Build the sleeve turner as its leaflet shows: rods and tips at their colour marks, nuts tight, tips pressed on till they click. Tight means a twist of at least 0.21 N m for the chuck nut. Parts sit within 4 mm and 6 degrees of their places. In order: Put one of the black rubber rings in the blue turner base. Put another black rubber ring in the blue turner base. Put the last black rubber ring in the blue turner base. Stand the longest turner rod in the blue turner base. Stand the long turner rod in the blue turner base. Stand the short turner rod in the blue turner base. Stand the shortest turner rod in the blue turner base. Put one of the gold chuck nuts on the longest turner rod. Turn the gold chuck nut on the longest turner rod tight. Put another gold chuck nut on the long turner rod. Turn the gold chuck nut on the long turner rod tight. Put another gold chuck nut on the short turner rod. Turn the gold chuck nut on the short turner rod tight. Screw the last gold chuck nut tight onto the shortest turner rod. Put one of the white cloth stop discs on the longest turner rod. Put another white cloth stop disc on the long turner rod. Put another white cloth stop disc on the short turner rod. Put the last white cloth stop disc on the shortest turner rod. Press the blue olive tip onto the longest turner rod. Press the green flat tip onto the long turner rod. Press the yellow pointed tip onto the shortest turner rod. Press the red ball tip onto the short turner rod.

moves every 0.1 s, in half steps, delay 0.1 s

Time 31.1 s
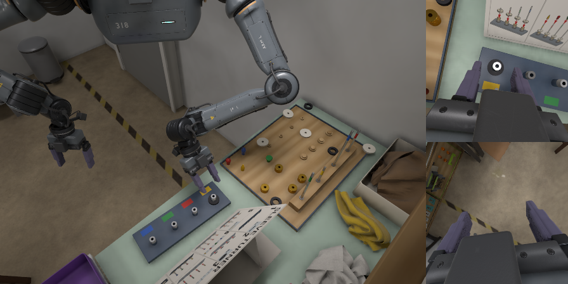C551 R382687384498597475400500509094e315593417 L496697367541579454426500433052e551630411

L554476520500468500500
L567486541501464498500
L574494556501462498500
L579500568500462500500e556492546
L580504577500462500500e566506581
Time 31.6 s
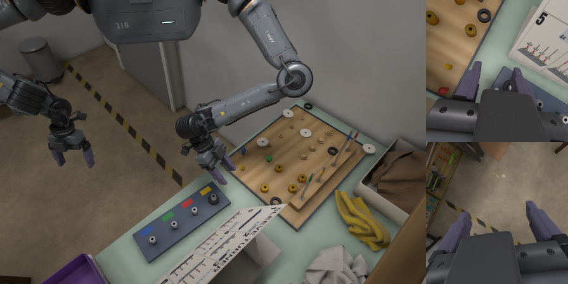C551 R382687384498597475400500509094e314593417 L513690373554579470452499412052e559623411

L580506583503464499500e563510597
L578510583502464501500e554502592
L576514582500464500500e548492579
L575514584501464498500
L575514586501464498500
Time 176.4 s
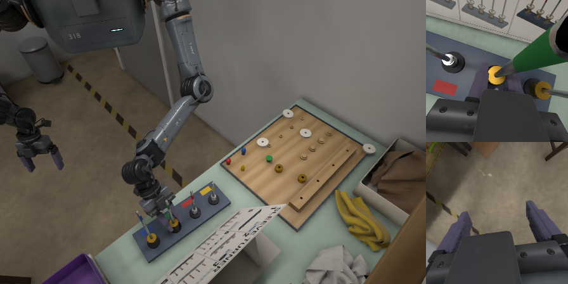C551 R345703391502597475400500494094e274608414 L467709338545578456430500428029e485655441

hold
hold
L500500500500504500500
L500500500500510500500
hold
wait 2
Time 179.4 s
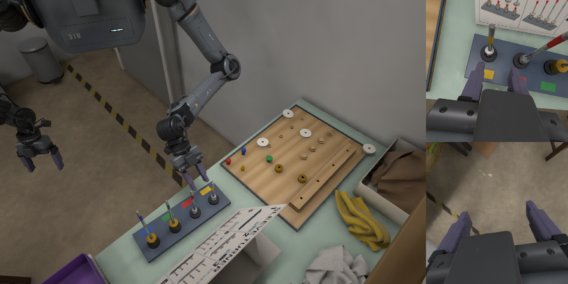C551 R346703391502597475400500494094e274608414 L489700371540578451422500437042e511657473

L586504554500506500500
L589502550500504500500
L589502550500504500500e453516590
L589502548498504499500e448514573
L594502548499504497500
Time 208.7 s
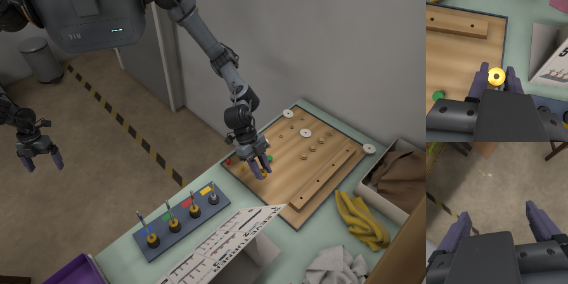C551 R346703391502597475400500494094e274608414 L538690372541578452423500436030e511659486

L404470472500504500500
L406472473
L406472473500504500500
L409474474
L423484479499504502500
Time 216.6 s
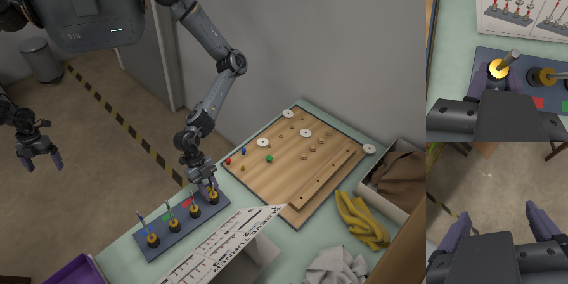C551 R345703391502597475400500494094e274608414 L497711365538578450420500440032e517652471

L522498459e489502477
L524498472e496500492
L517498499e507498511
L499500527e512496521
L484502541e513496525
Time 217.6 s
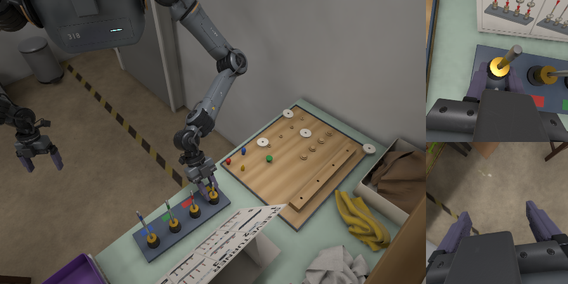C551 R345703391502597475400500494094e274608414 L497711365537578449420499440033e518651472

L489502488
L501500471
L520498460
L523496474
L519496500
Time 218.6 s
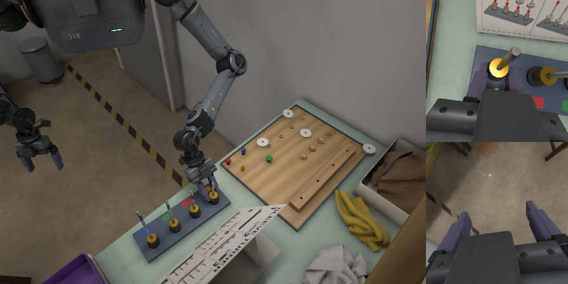C551 R345703391502597475400500494094e274608414 L497711365538578449420500440032e517652472

L521498461e493500477
L525496477e498500493
L518496504e508498513
L499500529e511496523
L480502540e510496520
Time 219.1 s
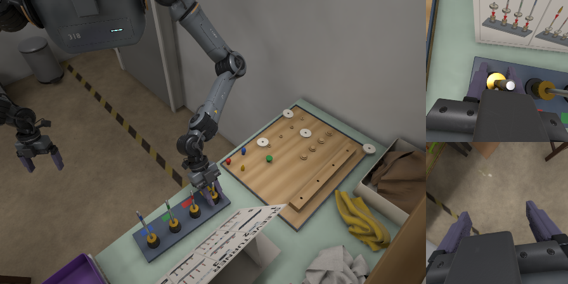C551 R346703391502597475400500494094e274608414 L501711360538578450420500440032e516652470

L477504524e503498505
L482504498e492504487
L501502473e488506479
L522498459e489504477
L525498475e498500493
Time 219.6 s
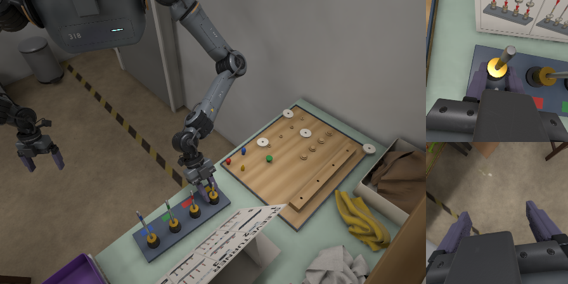C551 R346703392502597475400500494094e274608413 L498711363539578450420501439032e516652470

L518496502e509496511
L499500527e511496523
L483502539e510496522
L477504526e502498507
L483502501e493502489
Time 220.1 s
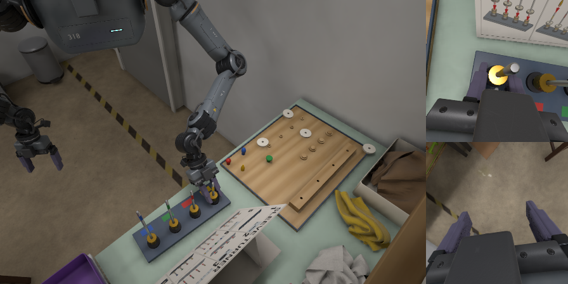C551 R345702391502597475400500494094e274608414 L498711363537578449420499440033e517652471

L502500473e488506479
L522496459e489504477
L526496471
L522496499
L502500526
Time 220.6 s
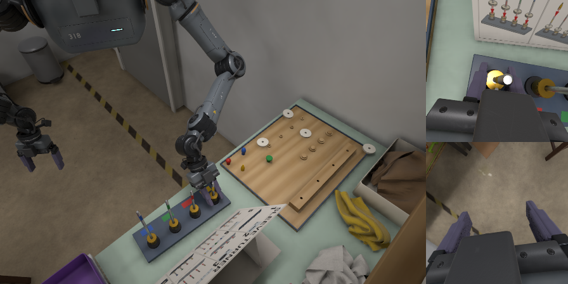C551 R346703391502597475400500494094e274608414 L500711360538578450420500440032e516652468

L486502542500500500503
L486502535503494499500
L496502518503488499500
L504500508503478499500
L505498497500472500500
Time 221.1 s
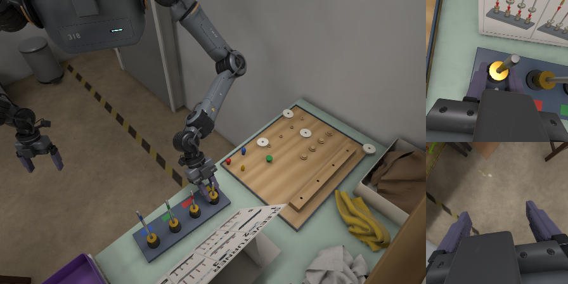C551 R345703391502597475400500494094e274608414 L498710364539578451422500438033e516652471

L508494490500468500500
L510494489500468500500
L505494491500476500500
L499498497500484500504
L498500499501492498500
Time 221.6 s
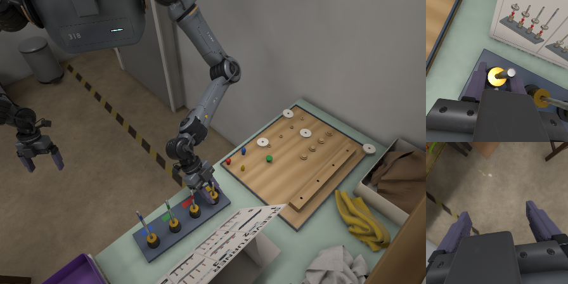C551 R346703391502597475400500494094e274608414 L500709363550578463441500419036e510655464

hold
hold
L500500500502500501464
hold
hold
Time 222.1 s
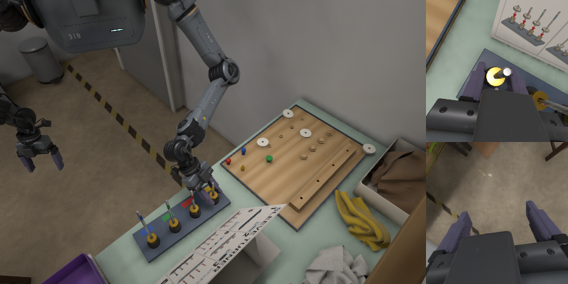C551 R346703391502597475400500494094e274608414 L500709362553578466445501416040e509655462

hold
hold
hold
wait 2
L499498497497508501500
L499498497497516501500
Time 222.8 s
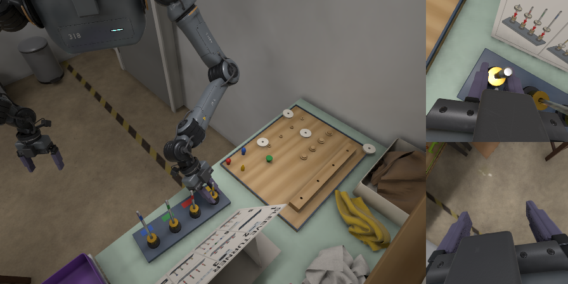C551 R346703391502597475400500494094e274608414 L500709362553578466445501416029e509655462

L497498497500522500500
L500500500500500500500
hold
hold
hold
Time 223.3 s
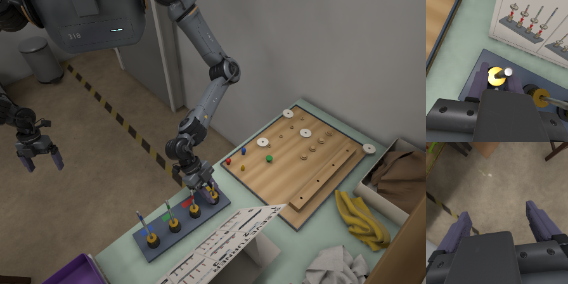C551 R345703391502597475400500494094e274608414 L499709362551578463441501420030e510655464

hold
L500500500500502500500
L498500499500508500500
hold
hold
hold
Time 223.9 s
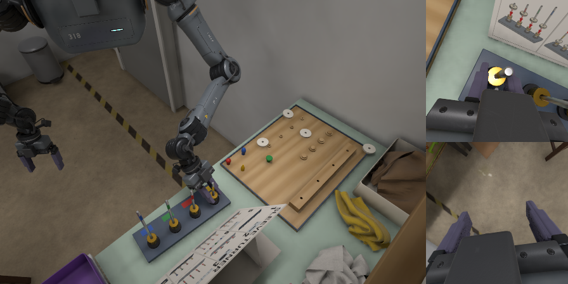C551 R346703391502597475400500494094e274608414 L499709362550578462439500420029e511654464

hold
hold
L498500499500504500515
L498500499500504500513
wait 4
L499496502
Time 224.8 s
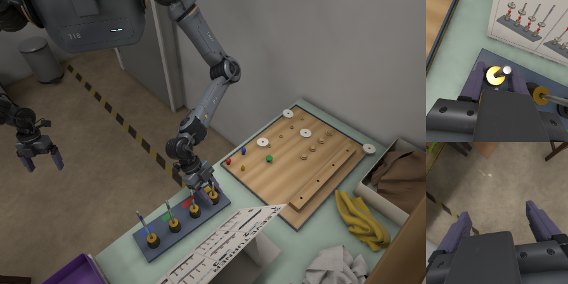C551 R345703391502597475400500494094e274608414 L499709362550578461438500421042e511654464

L494490506
L483480513
L473468525
L472462535500498500500
L481464544500496500500
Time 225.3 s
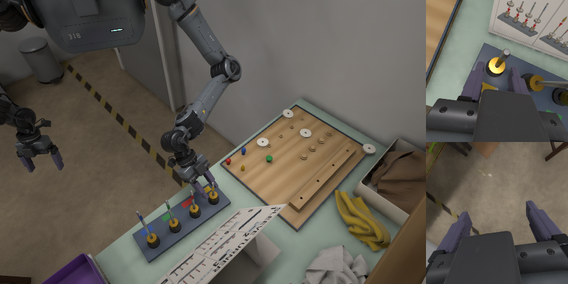C551 R345703391502597475400500494094e274608414 L495703366549578461438500422042e512655466

L499472554499492497503
L520482566497488497500
L538490578497486497505
L545492587497484497500
L550492592497482497503
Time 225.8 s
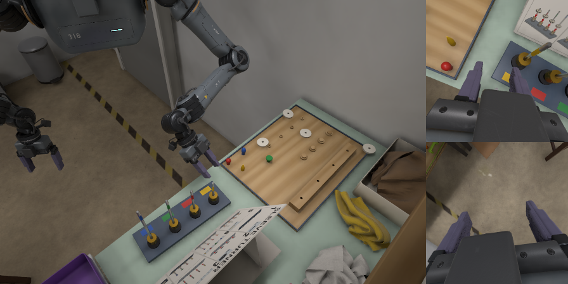C551 R346703391502597475400500494094e274608414 L499697384554576464446499416047e520651476

L551494593497482497500
L553498593497482495503
L558500593497480495500
L559504589497480497503
L560508585497480497500
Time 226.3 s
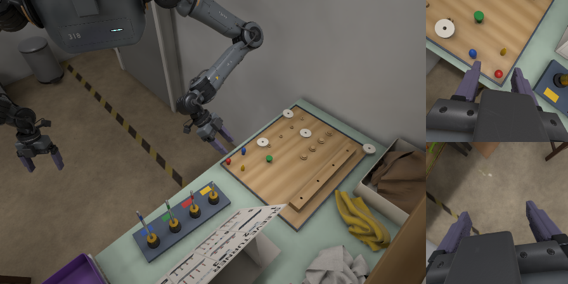C551 R346703391502597475400500494094e274608414 L514696410563573472461498408057e533636493

L565514578495480496500
L567518571495482496500
L565522559497484495504
L557522544499486497500
L541516528498490499500
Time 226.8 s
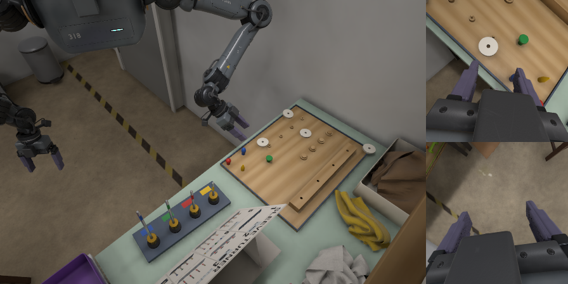C551 R346703391502597475400500494094e274608414 L532701429569570480477495403060e540620503

L526512517499494497500
L516506508
hold
hold
hold
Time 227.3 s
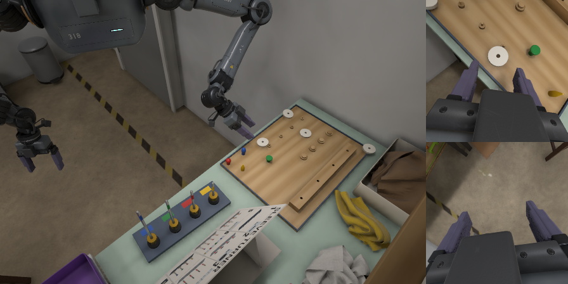C551 R346703391502597475400500494094e274608414 L537703433571569483481495402060e541618506

hold
L508504496
L517510493499500502500
L528522490501500504500
L542532487
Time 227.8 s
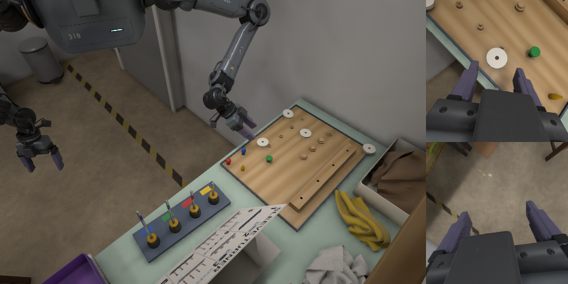C551 R346703391502597475400500494094e274608414 L540705431570570482481494402060e539621507

L548538488501502503500e466544533
L549538487e473534518
L536528493e483524507
L518516496e491514501
L507508498e496506501
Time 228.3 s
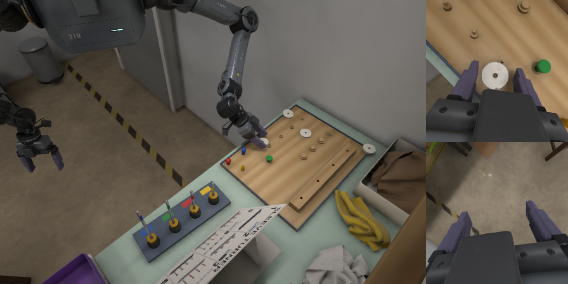C551 R346703391502597475400500494094e274608414 L551714428568571483480495402060e531632515

hold
hold
L500500500500500500460
L500500500500500500460
L500500500500500500460
hold
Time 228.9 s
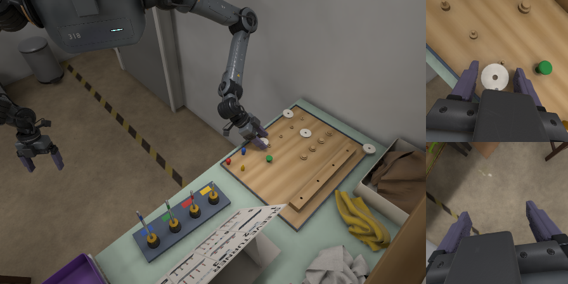C551 R345703391502597475400500494094e274608414 L551715428568571482480495402055e530633515

L500500500500500500460
L500500500500500500490
L500500500500500500490
L499500502500500500490
hold
L500500500
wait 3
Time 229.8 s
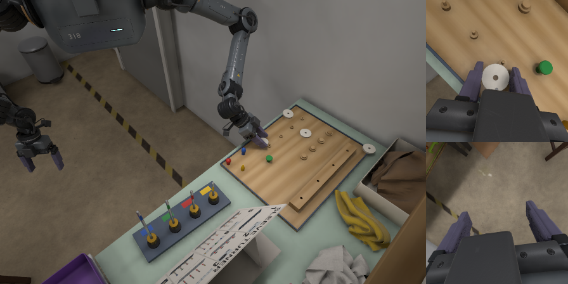C551 R346703391502597475400500494094e274608414 L551714428568571482480495402046e530633515

L499488497
L499474497
L496456492
L489444484500502500500
L475444462500506500500
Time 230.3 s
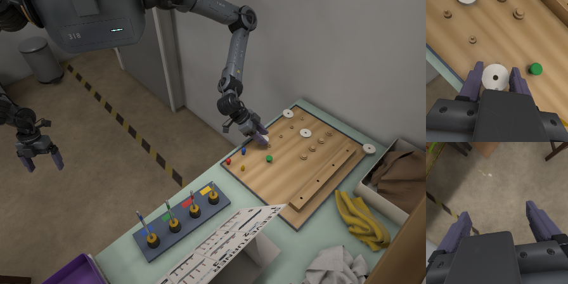C551 R346703391502597475400500494094e274608414 L551707427568571482480495402046e530633517

L461452445502510501500
L450452427502512501500
L442456420502514501500
L441456417502516501500
L441456417503516503500
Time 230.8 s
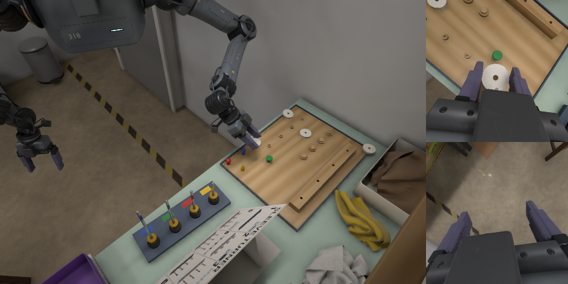C551 R345703391502597475400500494094e274608414 L538694409566571476469496405046e529638509

L439458417503514503500
L439460417501514503500
L441458417501516503500
L439458417501516503500
L439458417502516501500
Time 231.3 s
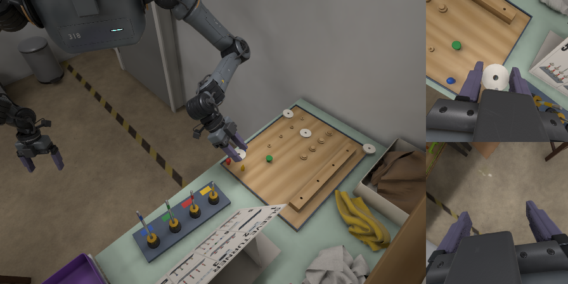C551 R346703391502597475400500494094e274608414 L521682386560574468456498410046e522650490

L439458417502516501500
L440458415501514503500
L442458415501514503500
L439456417501516503500
L438456420502516501500
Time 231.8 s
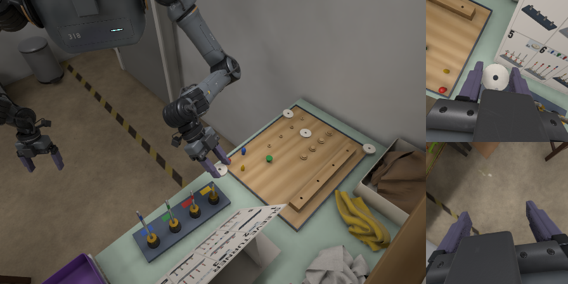C551 R345703391502597475400500494094e274608414 L504670363554575462443499418046e511655466

L433458423502516501500
L428460424501516503500
L423462426503516503500
L420462431502516501500
L416466436502516501500
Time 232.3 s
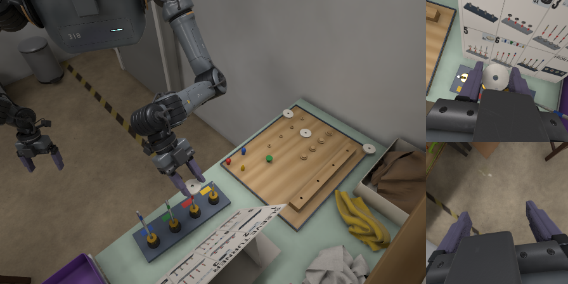C551 R345703391502597475400500494094e274608414 L484659342547577456432500427046e497652443

L413474444501516503500
L407480450501516503500
L404486458501514503500
L416494466501512503500
L435504474502510501500
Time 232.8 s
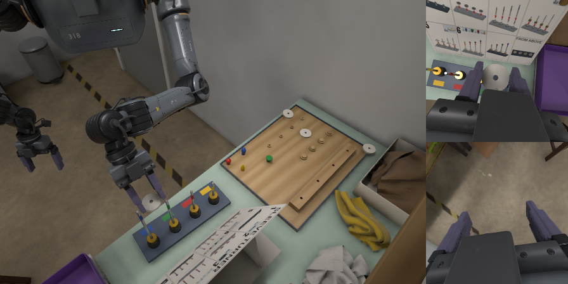C551 R345703391502597475400500494094e274608414 L459653328539578452422500437046e482645428

L461514485
L482516492499504502500
L494510498499502502500
hold
L500500500
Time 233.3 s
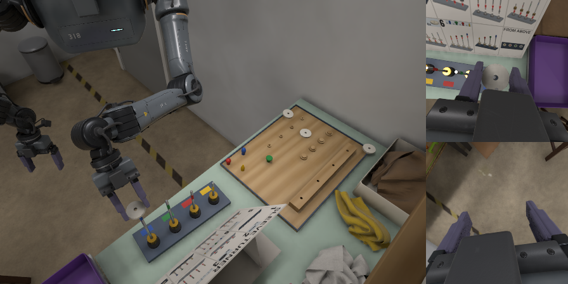C551 R346703391502597475400500494094e274608414 L451656325537579451420500440046e476643425

hold
hold
L502504501
L504508501
L504512501
L502514501
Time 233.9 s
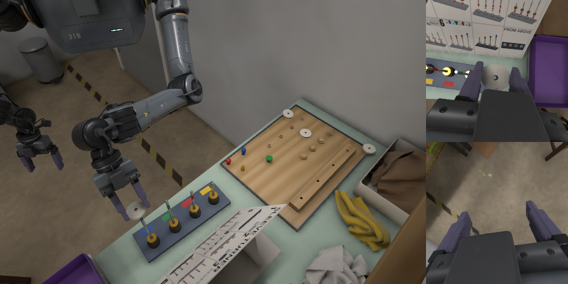C551 R345703391502597475400500494094e274608414 L451657325537579451420500440046e477643425

L500510500
hold
hold
L500510500
L500522500
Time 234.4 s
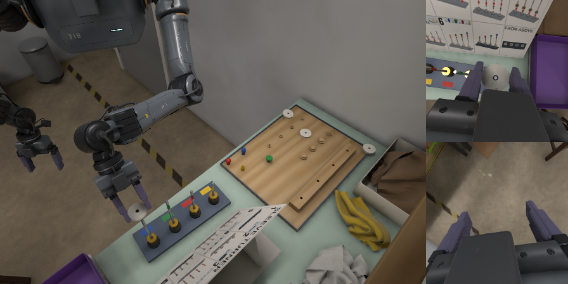C551 R345703391502597475400500494094e274608414 L451659326537579451420500440046e477644425

L500540500
L500558500
L499574502
L499584502
L500588500
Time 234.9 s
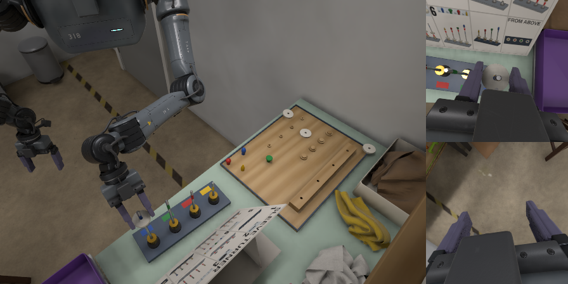C551 R345703391502597475400500494094e274608414 L451669325537579451420500440046e478646428

L500588500
L498586499e499504502
L499580497
L503562499
L502546501
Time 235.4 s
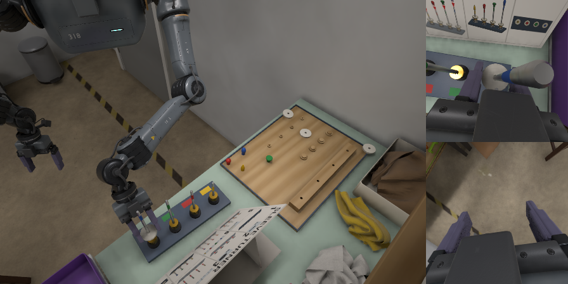C551 R345703391502597475400500494094e274608414 L451694325537579451420500440046e478648429

L500532500
L500520500
L500508500
L500502500
hold
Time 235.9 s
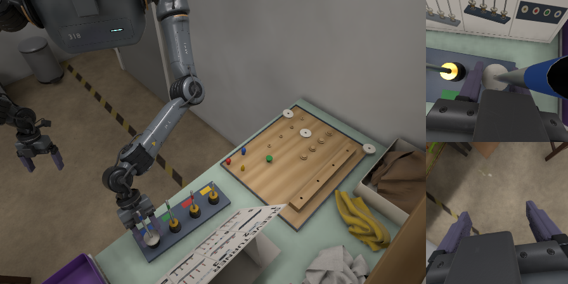C551 R346703391502597475400500494094e274608414 L451704325537579451420500440046e477648430

hold
L500500500500500500514
hold
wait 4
L497496503
L493490508
